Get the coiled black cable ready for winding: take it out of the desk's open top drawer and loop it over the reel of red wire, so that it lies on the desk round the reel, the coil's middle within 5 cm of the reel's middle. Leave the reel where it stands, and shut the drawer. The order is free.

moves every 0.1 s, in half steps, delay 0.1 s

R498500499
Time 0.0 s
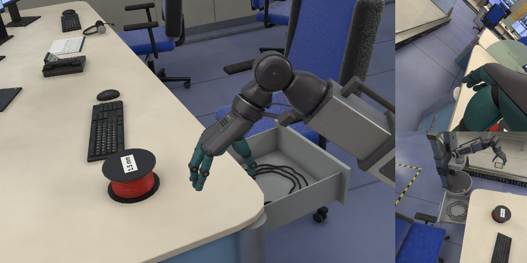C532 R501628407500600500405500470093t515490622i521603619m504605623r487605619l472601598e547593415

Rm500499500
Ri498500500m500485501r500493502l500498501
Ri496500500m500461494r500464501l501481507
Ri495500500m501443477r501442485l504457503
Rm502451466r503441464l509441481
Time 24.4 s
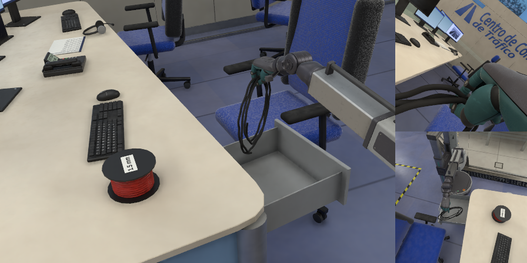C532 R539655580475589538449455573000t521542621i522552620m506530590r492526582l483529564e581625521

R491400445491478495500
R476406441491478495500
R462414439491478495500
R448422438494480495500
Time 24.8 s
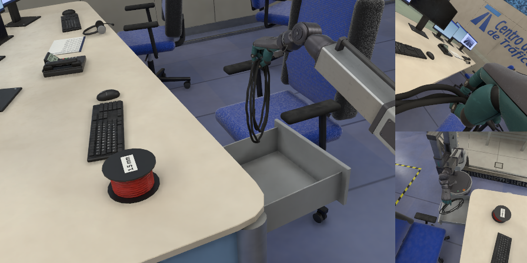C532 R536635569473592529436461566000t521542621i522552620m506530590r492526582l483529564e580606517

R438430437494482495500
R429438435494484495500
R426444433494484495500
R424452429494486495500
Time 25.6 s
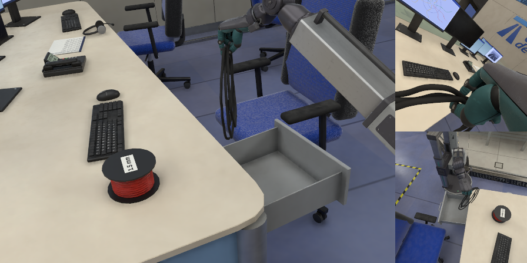C532 R507613539476596516420471553000t522542621i522552620m506530590r492526582l483529564e556584501

R427488413494492492500
R430492410495492491500
R431494411493494489500
R430496410492494491500
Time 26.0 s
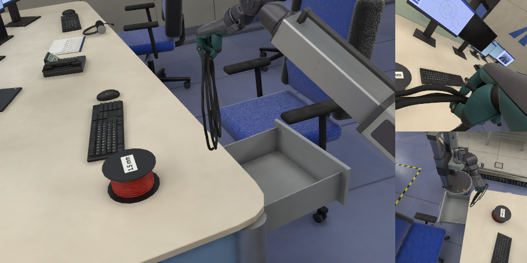C532 R493612521482598511416479549000t522542621i522553620m506530590r492526582l483529564e541580488

R430496410492494491500
R431496411495494491500
R431496411495494491500
R434496416494494492500
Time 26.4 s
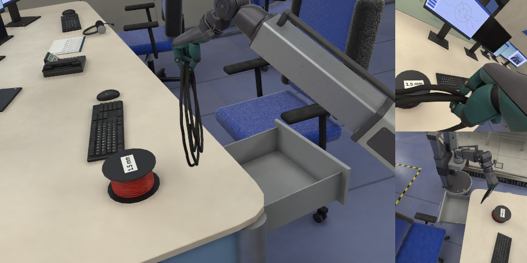C532 R478611502489599507412487547000t522542621i522553620m506530589r492526582l483529564e526577475

R440496426494494492500
R454496440495496493500
R466498456497498495500
R481498476
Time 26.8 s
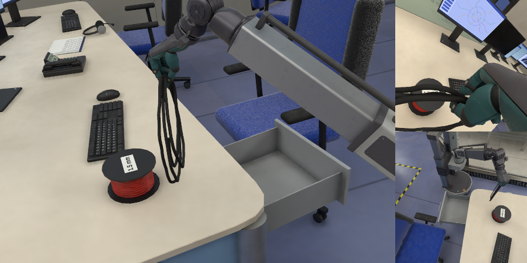C532 R467611488494600503411493544000t522542620i522553620m506530589r492526582l483529564e515575466

hold
hold
R501498498499498502500
hold
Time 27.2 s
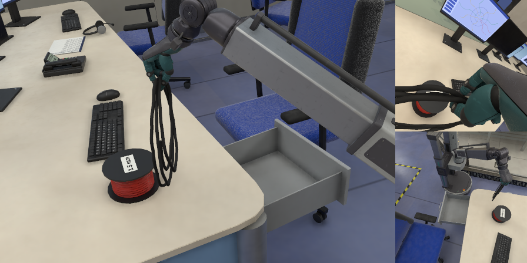C532 R465611486494600503410494544000t522542620i522553620m506530589r492526582l483529564e514575465

hold
hold
hold
R498500499
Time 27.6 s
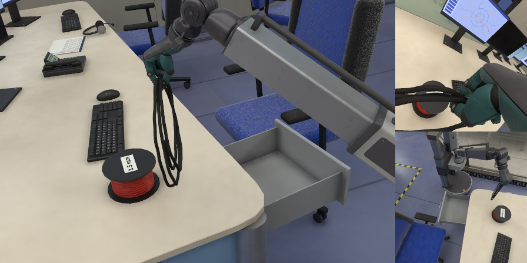C532 R466611486494600502410493543000t522542620i522553620m506530589r492526582l483529564e514575466

hold
hold
hold
hold
